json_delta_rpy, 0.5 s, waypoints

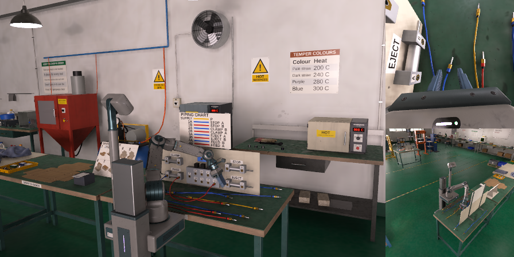R 566 -196 914, 6 -49 -87, -99 -14 1, 37. Base. Camera -1316 -1062 1625, 85 50 -16, 50 -87 -3

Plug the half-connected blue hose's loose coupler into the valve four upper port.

{"arm": {"position": {"x": 6.8, "y": -18.4, "z": -65.8}, "rotation": {"roll": -0.3, "pitch": -0.2, "yaw": -3.6}}}
